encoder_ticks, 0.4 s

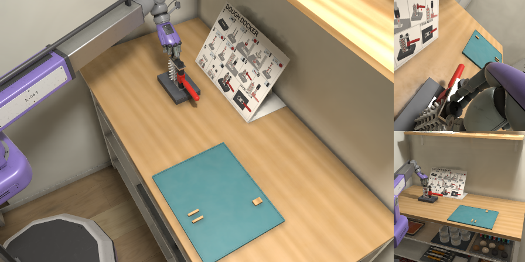R joints -6 92 314 -36 -105 106, 823 -31 161, -1 0 -100, -27 -96 1, 18, tips 15 30 122, 24 62 123, 7 62 123, -8 29 64, -17 31 57. Torso joints 708. Base. Camera 27 -942 1172, 45 44 -78, 70 -71 0
1982,3099,314,1644,851,3251,18,15,30,122,24,62,123,7,62,123,-8,29,64,-17,31,57,708,0,0,2048

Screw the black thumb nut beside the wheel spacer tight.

1982,3099,315,1644,850,3253,9,16,32,121,24,61,122,6,60,122,-8,29,64,-16,31,57,708,0,0,2048
